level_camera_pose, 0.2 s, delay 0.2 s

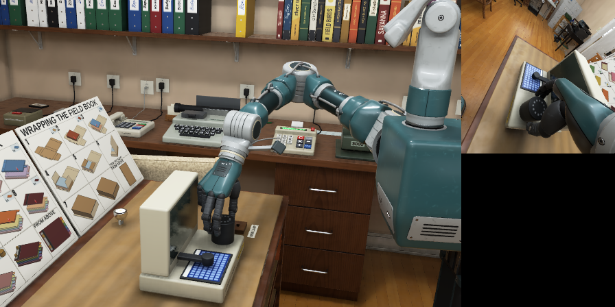R 0 479 959, 0 100 0, -49 0 -87, 61, tips 15 8 124, 23 85 125, 7 85 125, -10 40 66, -22 39 60. Camera 579, 1 31 95, 100 -3 0
R500620490500600500451500413061t500500500i500500500m500500500r500500500l500500500

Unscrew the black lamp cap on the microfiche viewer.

R500620490500600500410500457061l501500499
